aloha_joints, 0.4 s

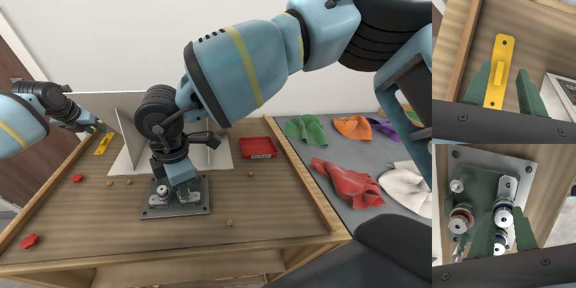R joints 154 11 -119 105 -59 64 159, 435 -20 955, 0 0 -100, -99 -16 0, 23. L joints 118 18 -81 37 79 -64 7, 796 238 943, 49 -10 -87, -21 -98 0, 34. Torso joints 378. Base. Camera 203 -28 1288, 71 -25 -66, -33 -94 0
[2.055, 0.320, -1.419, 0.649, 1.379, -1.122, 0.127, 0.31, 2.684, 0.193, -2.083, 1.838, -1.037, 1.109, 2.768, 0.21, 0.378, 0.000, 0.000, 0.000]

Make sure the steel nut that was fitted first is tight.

[2.054, 0.320, -1.419, 0.649, 1.379, -1.122, 0.127, 0.31, 2.684, 0.193, -2.083, 1.839, -1.037, 1.109, 2.768, 0.35, 0.378, 0.000, 0.000, 0.000]
